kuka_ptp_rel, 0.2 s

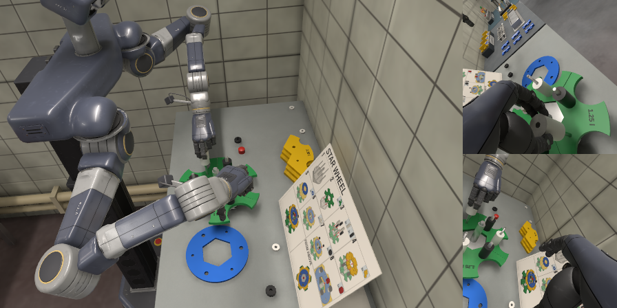R joints 94 76 -69 106 120 -82 -49, 370 -297 315, 10 19 -98, 46 86 21, 96, tips 15 -12 123, 24 106 124, 6 106 126, -10 40 66, -21 39 60. L joints 43 91 -110 129 79 -36 -4, 272 22 177, 2 -1 -100, 0 100 -1, 24, tips 15 -25 124, 24 -63 125, 6 -66 125, -10 -42 56, -22 -42 51. Torso joints 691. Base. Camera 390 -835 974, -2 72 -69, 100 -5 -7

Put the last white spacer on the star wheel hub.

L: PTP_REL {A1 -0.36, A2 -4.18, A3 -4.85, A4 -1.97, A5 -6.57, A6 1.55, A7 0.82}
L: GRIP(9.0)
